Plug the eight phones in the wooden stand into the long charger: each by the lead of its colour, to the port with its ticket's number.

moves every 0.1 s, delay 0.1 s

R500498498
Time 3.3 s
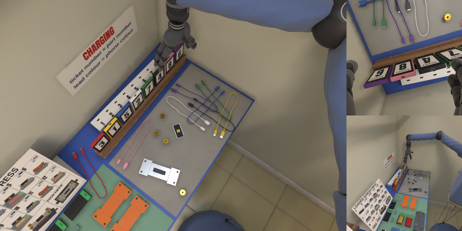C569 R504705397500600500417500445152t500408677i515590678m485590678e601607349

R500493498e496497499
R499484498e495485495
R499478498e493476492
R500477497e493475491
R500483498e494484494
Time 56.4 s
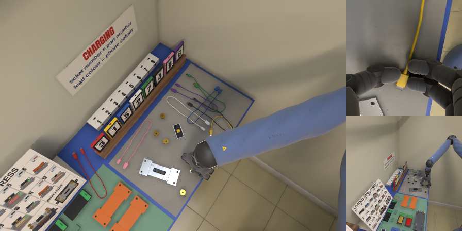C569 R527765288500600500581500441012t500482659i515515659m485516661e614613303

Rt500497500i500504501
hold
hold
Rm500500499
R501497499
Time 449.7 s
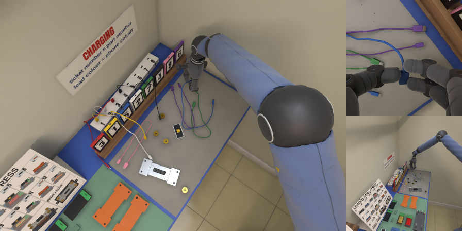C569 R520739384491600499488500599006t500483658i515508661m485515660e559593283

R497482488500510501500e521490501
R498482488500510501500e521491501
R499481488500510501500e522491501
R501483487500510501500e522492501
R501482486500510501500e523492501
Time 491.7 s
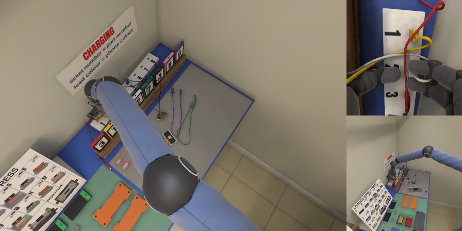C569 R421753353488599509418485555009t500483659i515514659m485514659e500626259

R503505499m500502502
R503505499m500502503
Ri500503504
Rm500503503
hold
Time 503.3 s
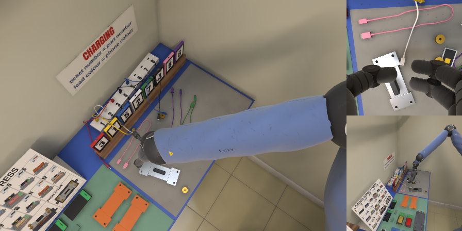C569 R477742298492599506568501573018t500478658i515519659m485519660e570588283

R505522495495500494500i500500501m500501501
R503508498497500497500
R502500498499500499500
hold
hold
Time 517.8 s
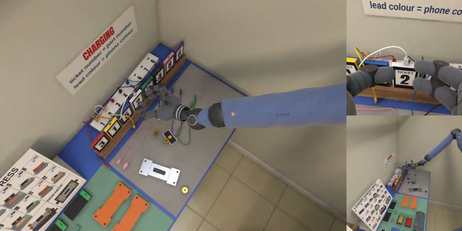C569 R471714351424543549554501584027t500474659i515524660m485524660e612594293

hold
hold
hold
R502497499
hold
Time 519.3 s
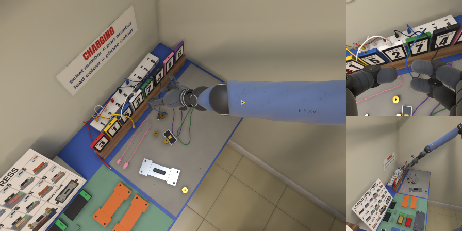C569 R490707351450579536581528551020t500478658i515520660m485521659e616578280

R522502506473534498500t500502500i500498500m500499500
R520506506474538500500t500500501i500501501m500500501
R519507507475541500500i500501500
R518507507477542500500
R518507507480542499500
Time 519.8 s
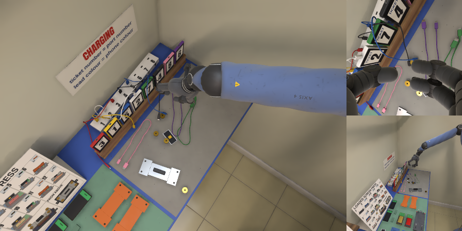C569 R501711354470593522589535471019t500478659i515520660m485520660e616584285

R518507507481543497500
R518508507483544496500
R517510508485545496500
R513514512487546496500
R508518516489547497500
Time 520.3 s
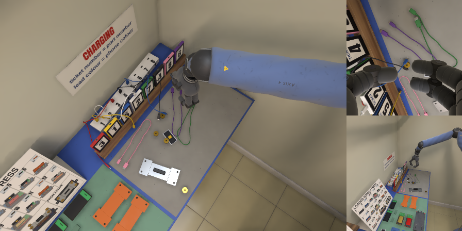C569 R510716359487599509536513408019t500478659i515520660m485520660e611594293

R503521519491548498500
R501523521493548498500
R500524522495548498500
R500524522495549497500
R500523522496548497500
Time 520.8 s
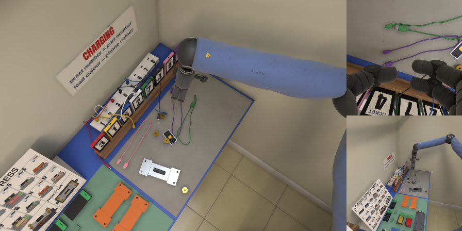C569 R511729370496600502450500414019t500478659i515520660m485520660e602613304

R498525522497546497500
R494531521499540498500
R489537518500533498500
R488532512500522499500e468536508
R490523507501512499500e474522503
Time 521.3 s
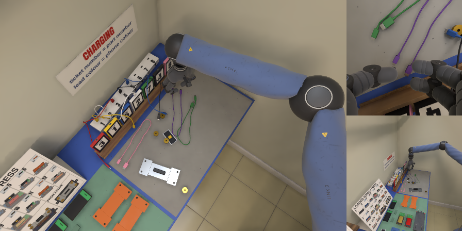C569 R506747381500600499407500464019t500478659i515520660m485520660e588633310

R496509503e484512501
R500501500501501501500e491507501
Re495506501
hold
hold
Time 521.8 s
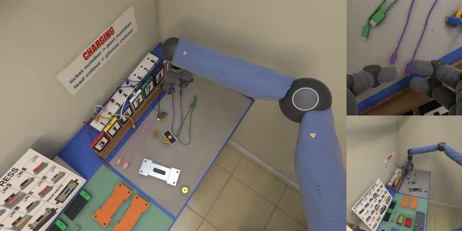C569 R505749382500600500405500468019t500478659i515520660m485520660e586634310

R499502500500499500500
R498507500
R496514501500499500500
R494519502500498500500
R494522502501498500500
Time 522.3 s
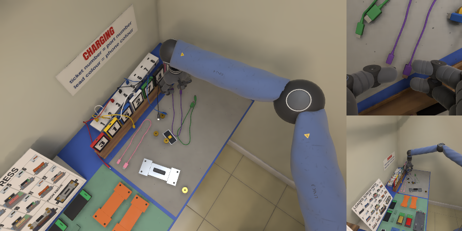C569 R503756383500600499406500466019t500478659i515520660m485520660e582639311

R495521501
R497516499500499501500
R500512499
R501508499
R501505499501500500500
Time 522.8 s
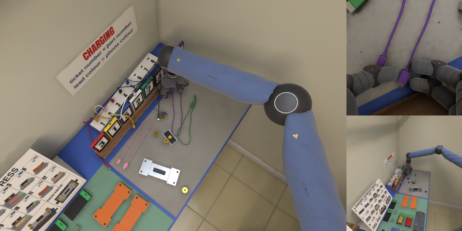C569 R501764384499600500406499465019t500478659i515520660m485520660e581644312

hold
hold
hold
hold
R500500498t500504500i500496500m500496500
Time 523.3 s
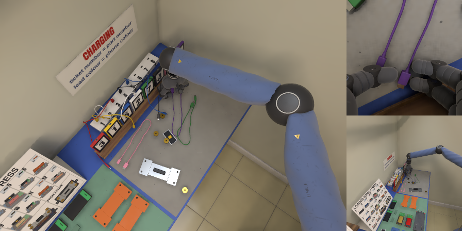C569 R501765384499600501407499464019t500479658i515520660m485520660e581644312

R500499498i500495500m500495500
R500498498t500504500i500495500m500495500
Rt500503500i500495500m500495500
Rt500503500i500495500m500495500
Rt500498500i500495500m500500499
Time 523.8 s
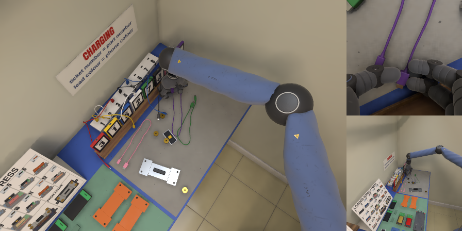C569 R501765383499600500407499464009t500483659i515514660m485514661e581644312

Ri500495500m500500499
Ri500494499
Ri500494499
Ri500494499
Ri500495500
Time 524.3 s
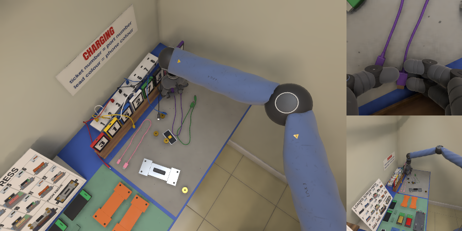C569 R501765383499600500407500464007t500481659i515507660m485514660e581644312

Rt500503499i500499499m500499499
R501495499t500505498i500499498m500497499
R501492499i500498498
R501489499t500504499
R501487498t500504499m500497499
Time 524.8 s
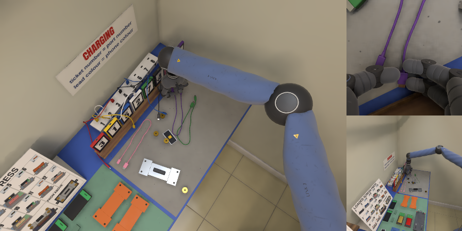C569 R501763384500600500407500464005t500482658i515506660m485514660e581643311

R502485498t500505498
R502483498t500503499
R502481498i500498499m500497499
R501480498e492496498
R501486498e490498498
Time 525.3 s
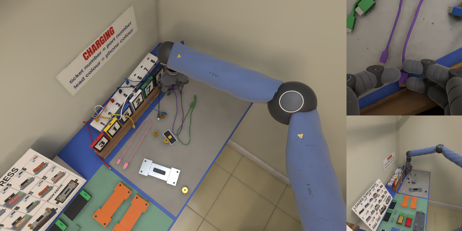C569 R501755383500600500406500465005t500483659i515507661m485514661e581639310

hold
hold
hold
hold
hold
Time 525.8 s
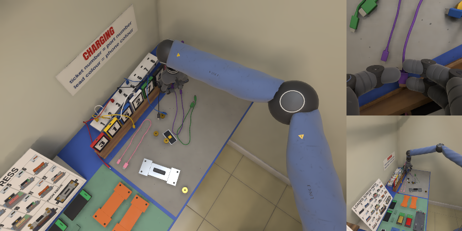C569 R501754383500600500406500465005t500483659i515507661m485514661e581638310

hold
R504493498500499500500
R507488496500498500500t500503499
R510480494500497500500
R514472493500496500500
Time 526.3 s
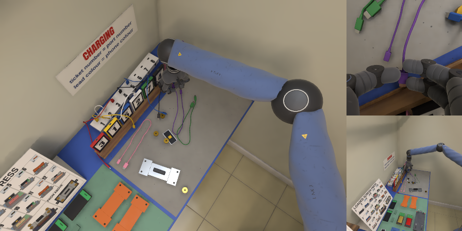C569 R503750382500600500407500462005t500483659i515507661m485514661e583634309

R518464491500493500500
R521458489500491500500i500497498m500496498
R520456487500485500500
R519454486499478500500t500504498
R516453486499470500500i500496498
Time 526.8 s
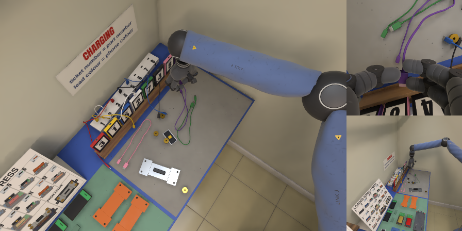C569 R513729377500600501419500441005t500483659i515507661m485514661e595615304

R514452485499463500500t500505498m500495498
R512450484499458500500t500506497
R512448483500455499500i500495497m500494497
R511450483500454500500
R510451484500453500500
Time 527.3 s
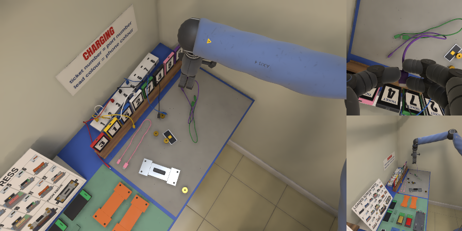C569 R519703369500600501484501401004t500483659i515506661m485514661e600590290

R508453485500453501500
R506455487501453502500
R504457488503452502500
R502459489504452503500
R501460490505452503500
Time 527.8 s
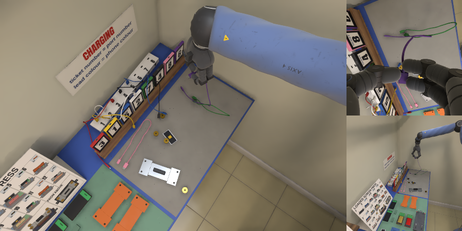C569 R521680362496600504567506426004t500483659i515506661m485514661e601569272

R500461492506452503500
R500464492507455502500
R500467492507459501500e508488486
R499467492507462501500e518500500
R499467494507463501500e523507509
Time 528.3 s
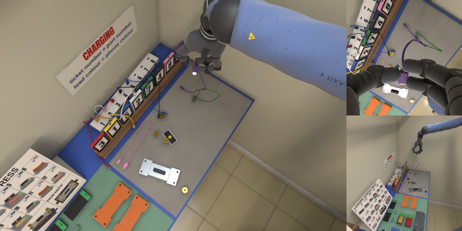C569 R519661358488599510599512499004t500483659i515506661m485514661e606559259

R498465494508462500500e520508510
R495460493509461500500e515507508
R493458492509461499500e510506507
R493461493509465499500e505505507
R494467495508470499500e501505506
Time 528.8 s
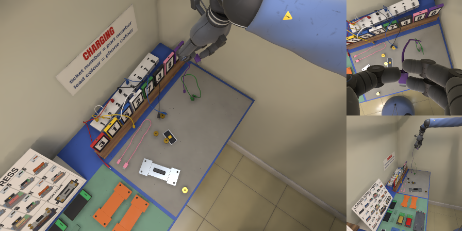C569 R516641355480597515576506564004t500483659i515506661m485514661e617560261

R496476497506478499500e498505505
R498484498504486499500e496503505
R500492498502494499500e496502505
hold
Rt500504498i500497498m500495498
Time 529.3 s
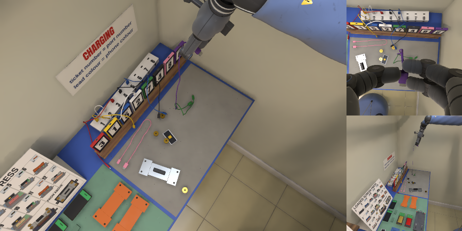C569 R515634355478596516559500580004t500483659i515506661m485514661e618561261

Rm500496498
Rt500503498
hold
hold
hold
